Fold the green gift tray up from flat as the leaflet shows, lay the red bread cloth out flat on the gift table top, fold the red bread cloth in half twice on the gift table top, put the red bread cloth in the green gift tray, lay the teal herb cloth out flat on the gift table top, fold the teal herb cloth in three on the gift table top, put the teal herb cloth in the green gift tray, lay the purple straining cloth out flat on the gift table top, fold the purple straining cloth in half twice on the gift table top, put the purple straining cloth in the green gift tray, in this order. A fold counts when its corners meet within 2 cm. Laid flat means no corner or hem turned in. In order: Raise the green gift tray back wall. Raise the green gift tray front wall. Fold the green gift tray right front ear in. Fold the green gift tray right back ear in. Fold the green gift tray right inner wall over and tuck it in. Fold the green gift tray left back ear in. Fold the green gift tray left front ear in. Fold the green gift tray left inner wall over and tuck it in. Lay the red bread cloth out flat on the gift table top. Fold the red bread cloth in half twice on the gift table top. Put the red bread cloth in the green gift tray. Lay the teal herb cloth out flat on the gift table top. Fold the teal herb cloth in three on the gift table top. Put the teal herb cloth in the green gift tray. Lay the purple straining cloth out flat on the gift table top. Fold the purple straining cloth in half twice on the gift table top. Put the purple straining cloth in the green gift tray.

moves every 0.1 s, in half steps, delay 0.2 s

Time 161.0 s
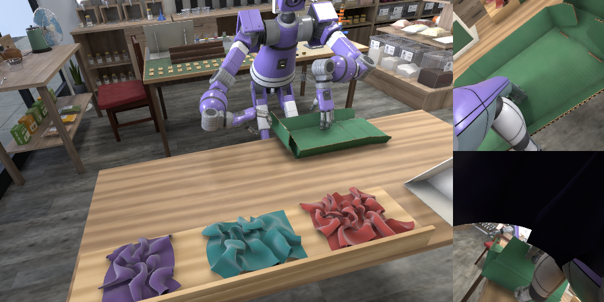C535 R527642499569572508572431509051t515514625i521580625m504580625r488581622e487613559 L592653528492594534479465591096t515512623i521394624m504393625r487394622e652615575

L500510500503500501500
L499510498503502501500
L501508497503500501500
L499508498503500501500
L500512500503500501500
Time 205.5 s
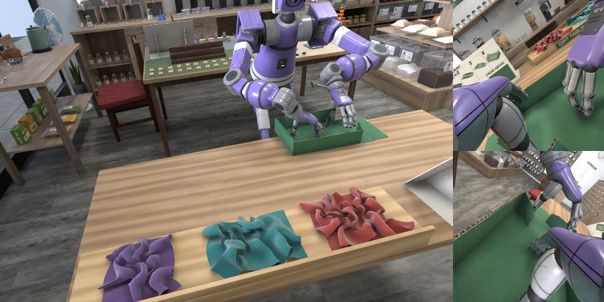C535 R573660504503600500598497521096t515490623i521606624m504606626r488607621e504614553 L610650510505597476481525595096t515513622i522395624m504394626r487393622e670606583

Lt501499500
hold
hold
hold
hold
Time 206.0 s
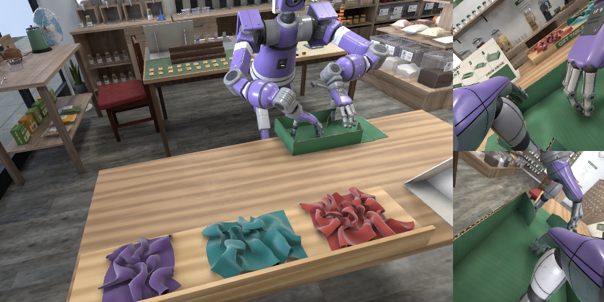C535 R573660504503600500598497521096t515490623i521606624m504607625r488607621e504614553 L610650510505597476481525595096t515510623i522395624m504394626r487393622e670606583

Rm499498501 L524488498504500500500
L547474498510500501500e531466517
L555470503516500504500t500502500i499499500e534460520
L548476512524500505500e528464516
L544480516528500505500e524468514
L543480515529500506500e520468511
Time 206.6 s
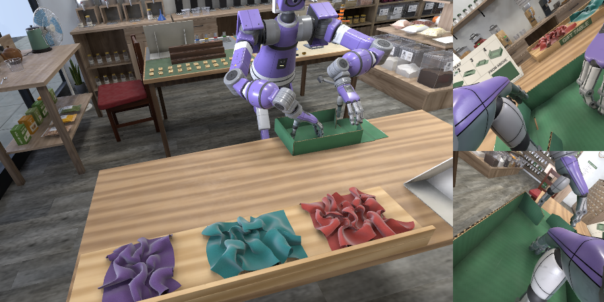C535 R573660504503600500598497520096t515490623i521606624m504607625r488607621e504614553 L617646511504598480480520596096t515510623i522395624m504394626r487393622e675601586

Rt500503500 L537486509527500507500
L531490501526500506500
L529494498528500505500
L530496497528500505500
L530494497528500505500
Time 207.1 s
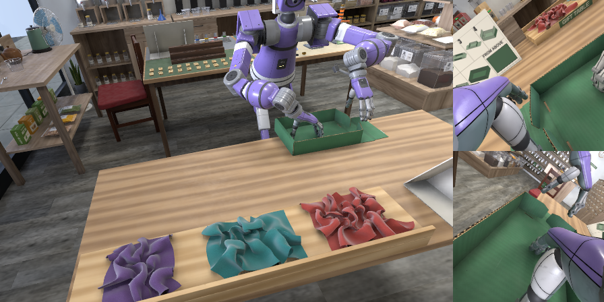C535 R573660504503600500598497520096t515489623i521606624m504607625r488607621e504614552 L628641515498600507480492598096t515512623i521394624m504394626r487393622e679594588

Rm498498502 L526498497528500505500
L515512494524500505500
L508530493521500504500
Rm498498501 L501538495518500503500
L497536495515498503500
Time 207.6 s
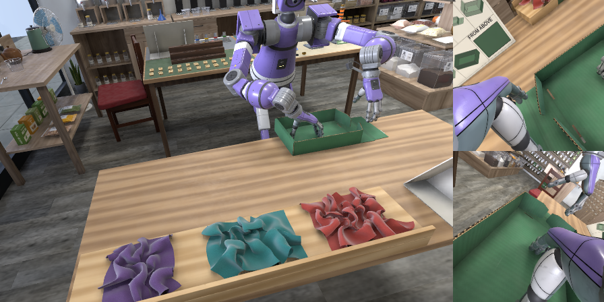C535 R573660504503600500598497520096t515489622i521606624m504607625r488607621e504614552 L634640516494595530481469593096t515512623i521394624m504394626r487393622e677592585

L480524505510500501500
L460512514504500500500
L448504514e487500489
Rm498497501 L447502505e484498484
L449502495e476500479
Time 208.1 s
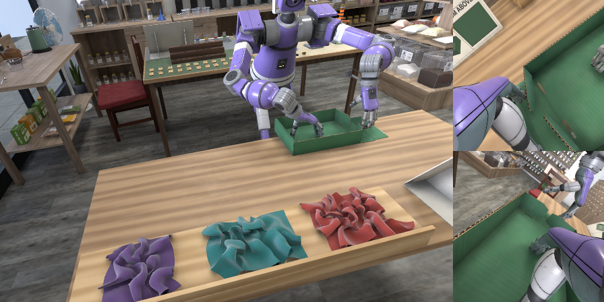C535 R573660504503600500598497521096t515489622i521606624m504607625r488607621e503614552 L630647517491590543482456588096t515512623i521394624m504394626r487393622e672595581

L453504490
L460500482i501501500
L464502481
Rm499498501 L472500479i501500500
L479500480
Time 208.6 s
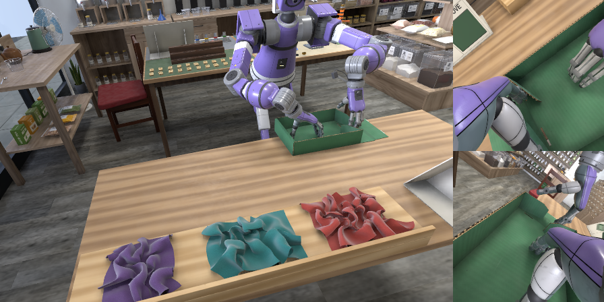C535 R573660504503600500598497521096t515489622i521606624m504606625r488607621e504614553 L617648516491590543481456588096t515512623i521394624m504394626r487393622e666595575

L485502481
L488502484
L494502490
hold
L501500497
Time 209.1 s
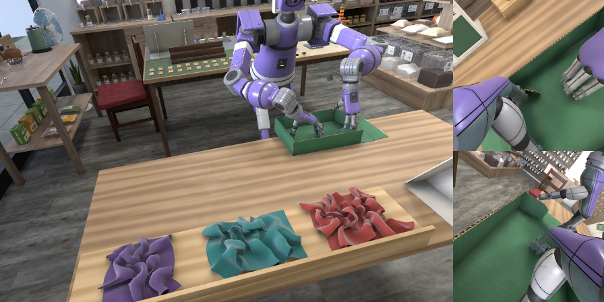C535 R573660504503600500598497521096t515489622i521606624m504606625r488607621e504614553 L612648512491590543481456588096t515512623i521395624m504394626r487393622e660595571

hold
hold
Lm501499499
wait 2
Rm499497501
hold
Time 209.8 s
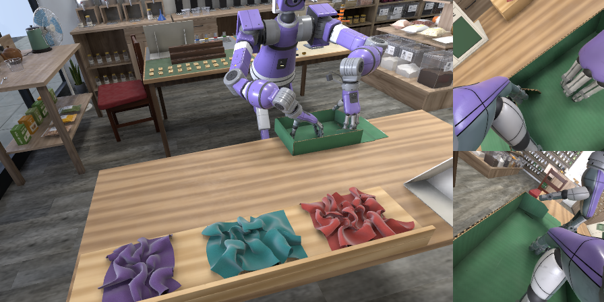C535 R573660504503600500598497520096t515489622i521606624m504606625r488607621e504614553 L611647511491590543481456588096t515512623i521394624m504394625r487393622e659595571

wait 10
Lm500498500
hold
hold
hold
hold
Lm500500501
hold
hold
Lm500501500
Lm500501499
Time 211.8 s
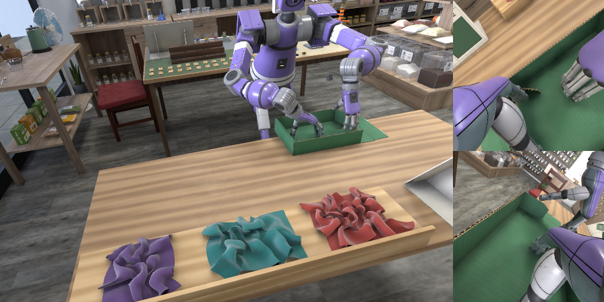C535 R574660504503600500598497520096t515489622i521606624m504606625r488607621e504614553 L611647511491590543481457588096t515512623i521394624m504393626r487393622e660595571

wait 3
Rt501503501
Lm500499499
Lm500498499
hold
Lm500498500
hold
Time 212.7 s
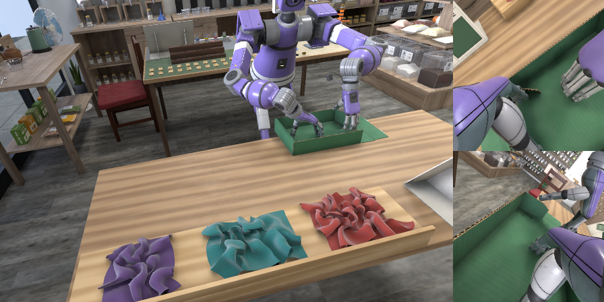C535 R574660504503600500598497520096t515489622i521606624m504606625r488607621e504614553 L611647511491590543481457588096t515512623i521394624m504394625r487393622e660595571

L509502508498500501500
L527502531496500500500
L546498545489500497500
L560494540481500495500m500501500
Rt500503500 L571490524474500494500e570490566
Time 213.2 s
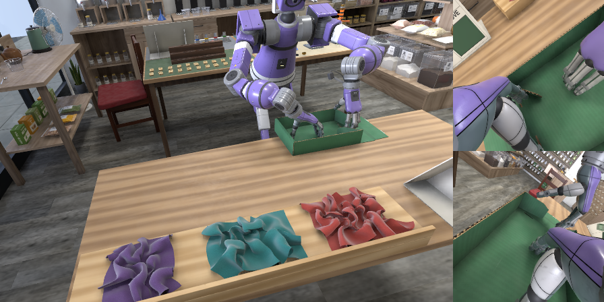C535 R574660504503600500598497521096t516489623i521606624m504606625r488607621e504614552 L615647516492591540481459589096t515512623i521394624m504393625r487393622e664595574

L576484507469500495500e564486567
Rt500503501 L569482500468506496500t500498501i500503501m500501501r501503500e556488565
Rt500504501 L543486503472516500500t500494502i499505502m500503501
L528490509475524500500t500496501i500504501m500505500r500504500
L525490511478528501500t500492502i500506502m500503500r500503500
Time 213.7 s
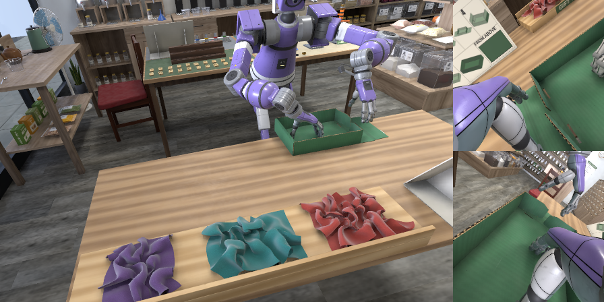C535 R574660504503600500598497520096t515489622i521606624m504606625r488607621e504614553 L633644519497599515483485597096t515511623i521396625m504394625r487394622e681593590

Rm498498502 L524490514478528501500t500499500i500498500m500500499r500501500
L525490511476528502500t499499500i500498499m500501500r500503500
L525492511476528502500t500489501i500501500m500504500r500504500
L525492511479526503500t500500499i500497499m500502500r500501500
L525492511479526503500t500498499i500500498m500505500r500504500
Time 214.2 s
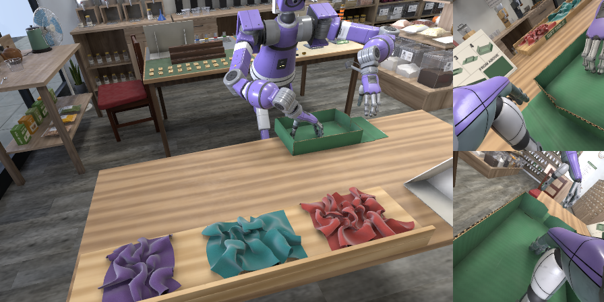C535 R573660504503600500598497520096t515490622i521606624m504607626r488607621e504614552 L639641522497600493509507599090t515505625i521402627m504398625r488399622e690592607

Rm499498501 L525492511478528501500t500502499i500501498m500505500r500504500
L522498515477528504500t500496500i500506499m500505500
Rm499498500 L518512524478526510500i500503499m500505500r500504500
L516520528482524513500t500495500i500504500m500505500r500504500
L512518521485518511500t500496500i500504500m500505500r500504500
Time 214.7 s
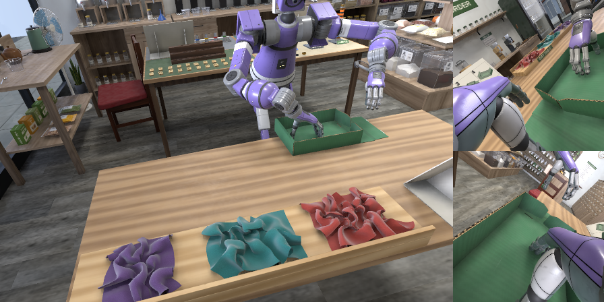C535 R573660504503600500598497520096t515490622i521606624m504607626r488607621e504614553 L645639525490596474533528590079t515500625i521407626m504405625r488404622e695589622

L507514517487516510500t500496500m500501500r500505500
L507514517489514509500t500485500i500510500m500505500
Rm499497501 L508510509491508505500t500497500i500502500m500502500
L505506501t500502500i500499500
Le499512505
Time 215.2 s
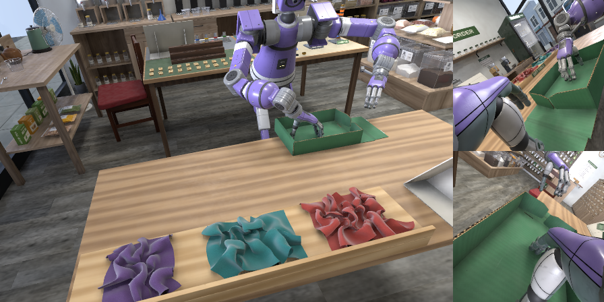C535 R574660504503600500598498520096t515489622i521606624m504607625r488607621e504614552 L647643531477590464543543580060t515489625i521415625m504411625r488411622e696587631

hold
Le499514505
Rm499497502 Le497518506
hold
Le497518506
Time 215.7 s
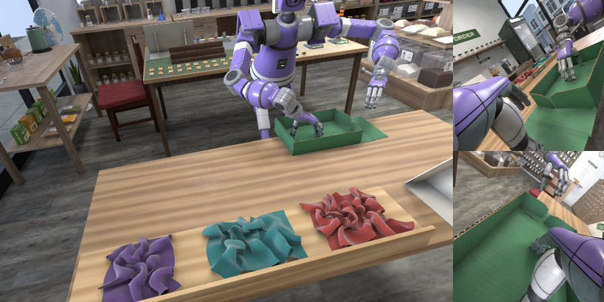C535 R574660504503600500598498520096t515489622i521606624m504607625r488607621e504614552 L647643531476590463543544579067t515494625i521412625m504412625r488411622e696589633

Le497524506
Le496524509
Le495524507
Le493530508
Rm498497501 Le492534509
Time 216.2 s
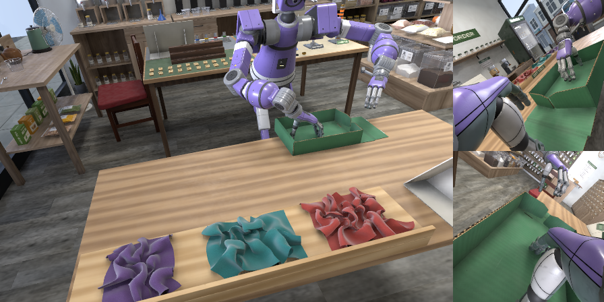C535 R573660504503600500598497520096t515490622i521606624m504607625r488607621e504614553 L647643531476590463543544579067t515494625i521412625m504412625r488411622e695594635

L499500498e489540509
L500502500500502500500i500501500m500502500r500501500e485548511
L506510510493510504500t500498500m500501500r500503500e482550522
L513520523484518509500t500488500i500507500m500504500r500506500e474556535
L515524531480524514500t500498500i500503500r500503500e463570540
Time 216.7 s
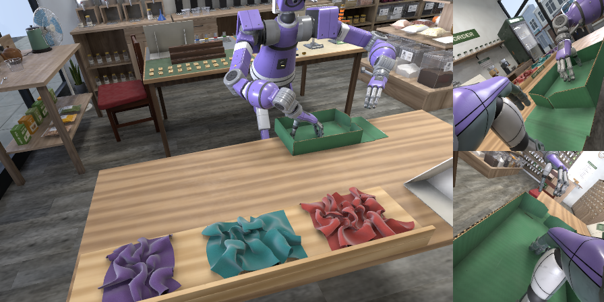C535 R574660504503600500598497520096t515489622i521606624m504606625r488607621e504614552 L647643531475590463544544578066t515494625i521412625m504412625r488412622e692604637

L515524531478524515500t500497500i500505500m500505500r500505500e455578530
Rm499497501 L516526532478526515500t500498500i500504500m500505500r500504500
L515528531477526513500t500497500m500505500
L507538521482522513500t500499500i500502500m500501500
L499552510488514511500t500489498i500507499m500504499
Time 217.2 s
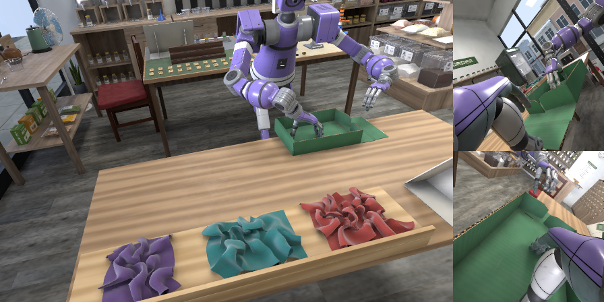C535 R574660504503600500598497520096t515489622i521606624m504606625r488607621e504614553 L651648540456577455552563557053t515487625i521420626m504419625r488419622e682622646

L495558503492510509500t500500499i500501500m500501500
L495560503492510509500t500501500i500499500
L490540494495508507500
L479516484
L472504479
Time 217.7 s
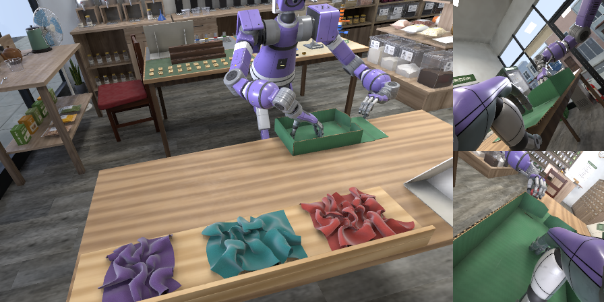C535 R574660504503600500598497520096t515489622i521606624m504606625r488607621e504614553 L650661543443567452551575543048t515485624i521422625m504421625r488420622e672635642

L469502478
L470502476e498502488
L473500476
L482500485
L492500493
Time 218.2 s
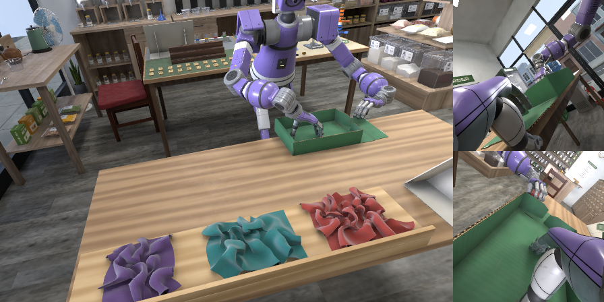C535 R574660504503600500598497520096t515489622i521606624m504606625r488607621e504614552 L643662538442566453551575542050t515486624i521421625m504421625r488420622e669638638

hold
hold
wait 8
L499496498t500499500
L499486498
L502478499
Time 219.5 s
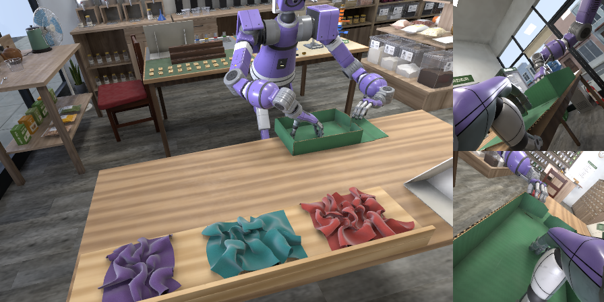C535 R574660504503600500598497520096t515489622i521606624m504606625r488607621e504614553 L641662536442567453551575542050t515486625i521421625m504421625r488420622e669638637

L502472499
L501466497500502500500
L500464493500504500500
L500462488500506500500
L497460486500508500500t500499499
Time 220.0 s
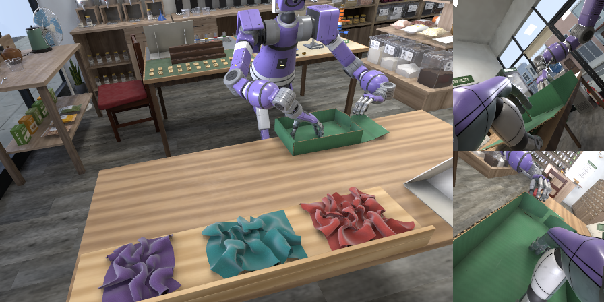C535 R574660504503600500598497520096t515489622i521606624m504606625r488607621e504614553 L641657536442567453551575542050t515486625i521421625m504421625r488420622e671636638

L490460483502512499500
L489460481502512496500
L494474485501508497500
Lt500496500
hold
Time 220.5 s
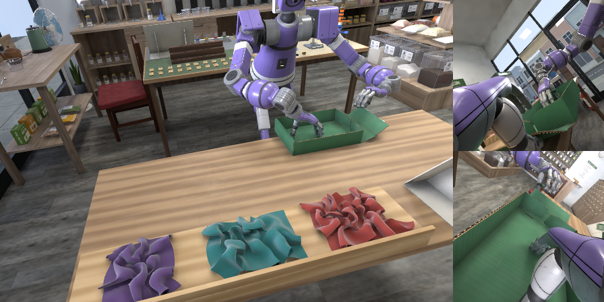C535 R574660504503600500598497520096t515489622i521606624m504606625r488607621e504614553 L639645533439568459556574538052t515488624i521421625m504421625r488420622e675633631

hold
Lt500495500
hold
hold
L499500498
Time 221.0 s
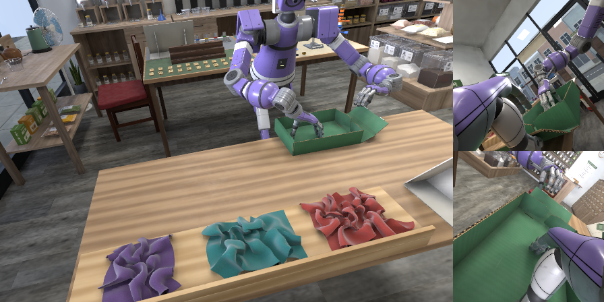C535 R574660504503600500598497520096t515489622i521606624m504606625r488607621e504614553 L639644532439568459557573537051t515487624i521421625m504421625r488420622e675632630

Lt499496501
hold
Rm500498501
Lt500496500
hold
hold
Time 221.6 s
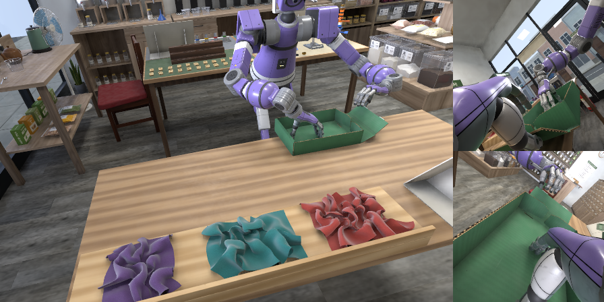C535 R574660504503600500598497520096t515489622i521606624m504606625r488607621e504614553 L639644533439568459557573537050t515486625i521421625m504421625r488420622e675632630

Lt500496499
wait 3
Rm499498501
hold
hold
Lt501498499
hold
hold
Lt500498500
hold
hold
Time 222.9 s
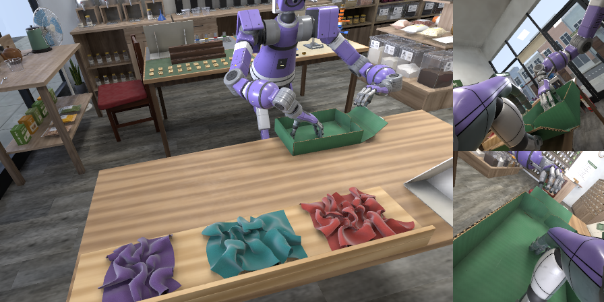C535 R574660504503600500598497520096t515490622i521606624m504607625r488607621e504614553 L639644532439568459557574537049t515485624i521421625m504421625r488420622e675632630

hold
hold
Lt500498501
Rm499497502
hold
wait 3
